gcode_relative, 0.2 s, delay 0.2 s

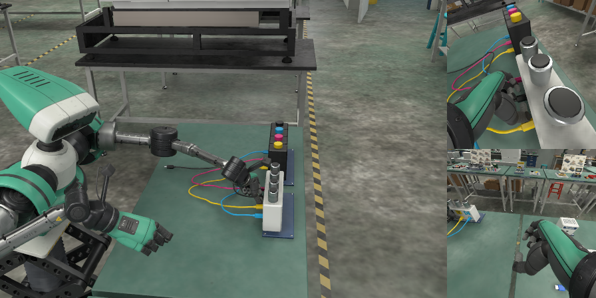R 491 -294 1046, 11 53 -84, 98 -21 0, 19, tips 17 23 106, 17 71 107, 6 44 74, -10 41 66, -22 39 60. L 723 163 860, 39 -1 -92, 9 -99 5, 15, tips 17 -25 106, 17 -69 107, 6 -43 73, -10 -41 64, -22 -40 57. Base. Camera 795 -1118 1754, -13 87 -48, 99 14 -3

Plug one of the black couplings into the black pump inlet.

T2 G91 G1 X-1.4 Y0.5 Z5.4 A-0.1 B0.2 C0.0 S23.5
T2 M100 (ring) 0.0 1.0 0.3
T2 M100 (little) -0.3 -0.2 0.9
